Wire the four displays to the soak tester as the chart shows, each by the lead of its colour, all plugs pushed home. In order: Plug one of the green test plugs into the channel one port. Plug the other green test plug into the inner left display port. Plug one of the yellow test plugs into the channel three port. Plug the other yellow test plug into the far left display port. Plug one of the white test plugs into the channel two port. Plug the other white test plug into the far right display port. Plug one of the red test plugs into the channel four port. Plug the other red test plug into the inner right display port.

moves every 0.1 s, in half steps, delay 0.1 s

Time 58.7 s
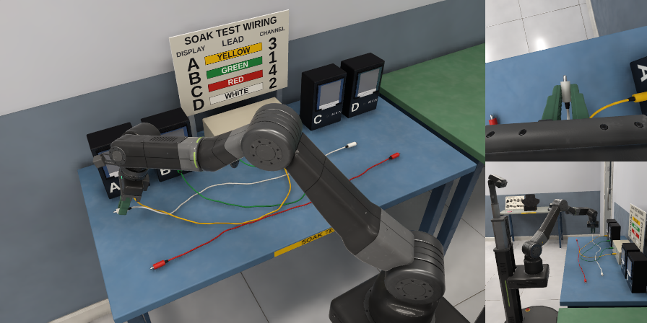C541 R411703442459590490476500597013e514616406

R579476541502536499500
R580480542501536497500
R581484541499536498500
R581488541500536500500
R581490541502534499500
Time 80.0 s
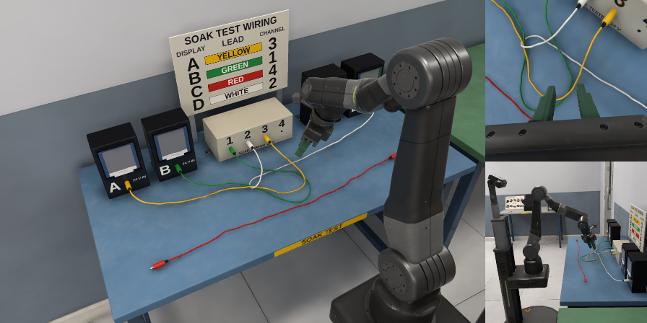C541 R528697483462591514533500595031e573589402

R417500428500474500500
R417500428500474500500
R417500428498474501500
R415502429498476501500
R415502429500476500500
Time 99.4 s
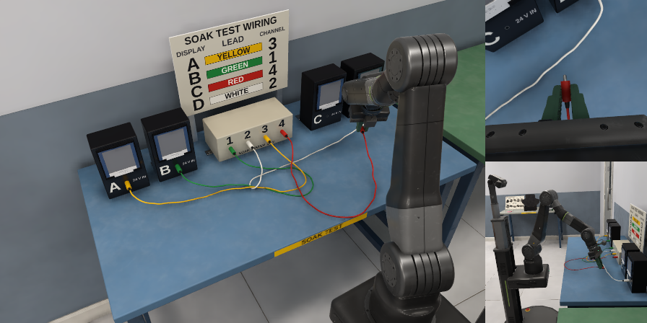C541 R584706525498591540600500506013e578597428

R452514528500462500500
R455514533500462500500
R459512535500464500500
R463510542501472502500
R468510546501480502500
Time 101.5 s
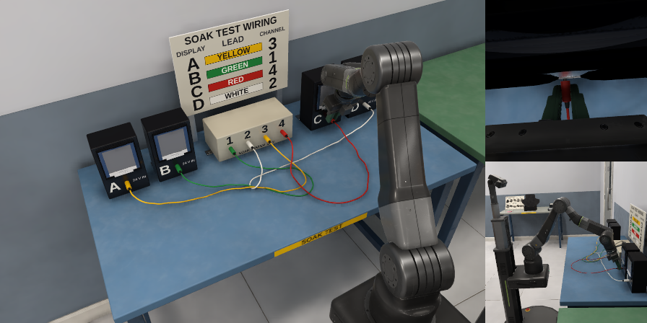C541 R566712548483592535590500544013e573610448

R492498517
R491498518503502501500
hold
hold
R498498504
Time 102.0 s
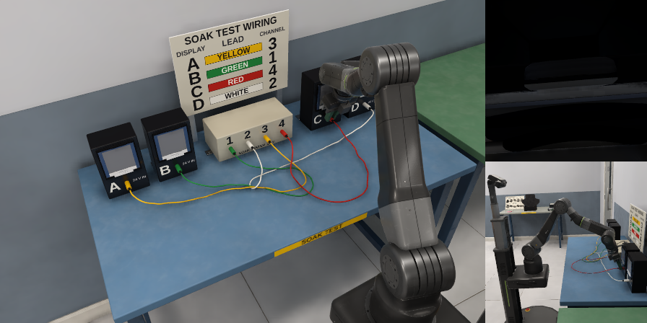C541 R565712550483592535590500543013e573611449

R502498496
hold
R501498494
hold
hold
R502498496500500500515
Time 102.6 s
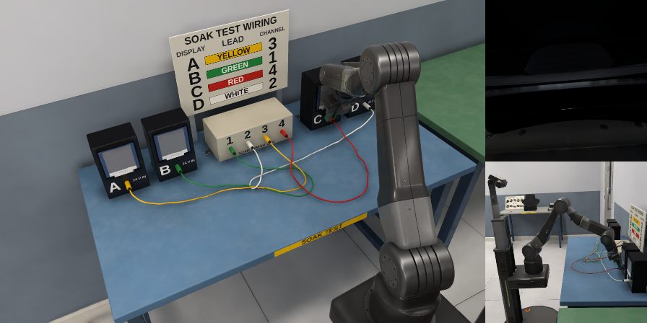C541 R565712550483592536590500543013e573610448

hold
hold
hold
hold
hold
R500488493
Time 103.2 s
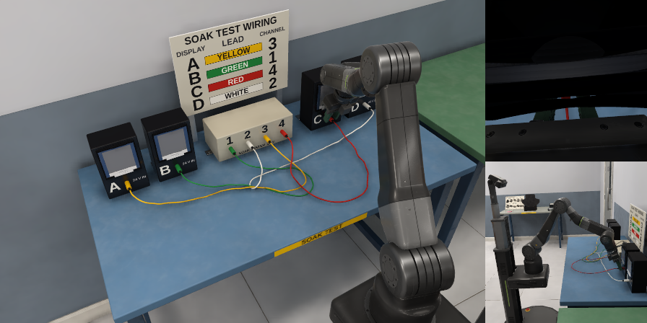C541 R566712549483592536590500543028e573610448

R503472486
R509454477
R515440468
R521432456501500502540
R526428446501500502540
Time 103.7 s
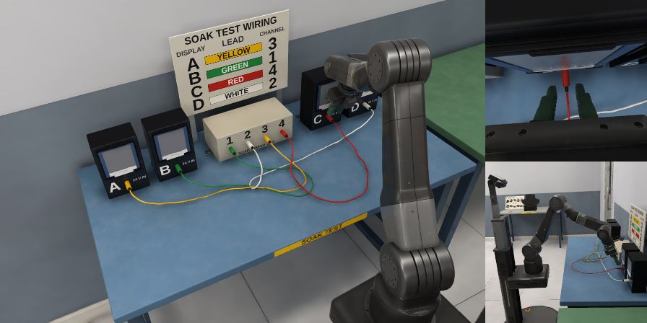C541 R569699542482591537590500543028e576603438

R527432440503500501540
R524442440502500499540
R523456445500500500531
R519468458
R515478468
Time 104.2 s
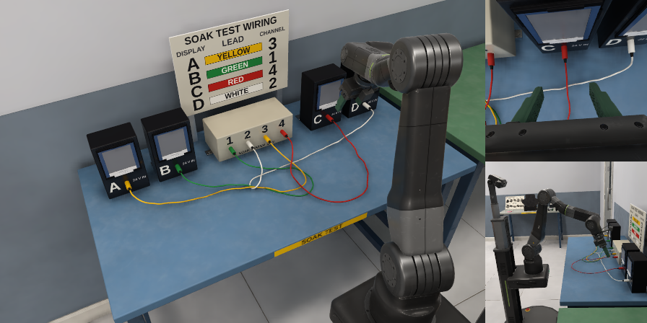C541 R576685528482591538590500543068e580594421

R510484476
R506490484
R502496492
hold
hold
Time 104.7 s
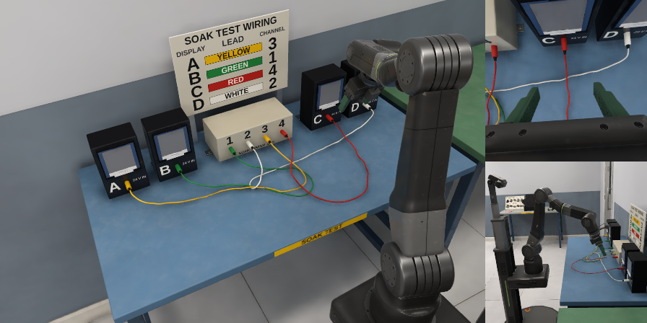C541 R577683524482591538590500543080e581593417

hold
hold
hold
hold
hold
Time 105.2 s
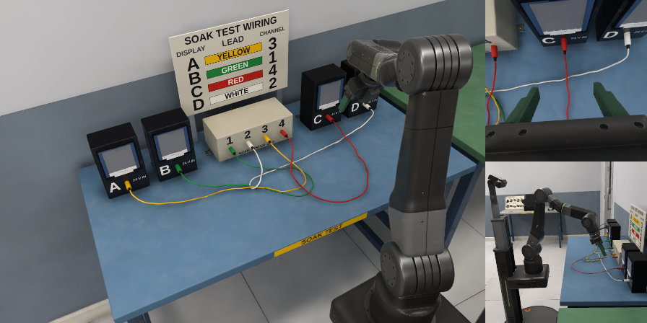C541 R577683524482591538590500543080e581593417

hold
hold
hold
hold
hold
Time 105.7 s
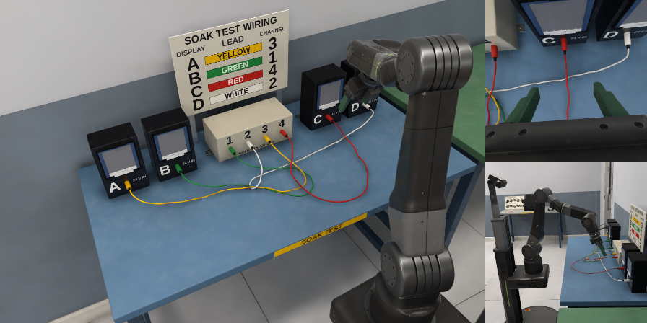C541 R577683524482591538590500543080e581593417

done
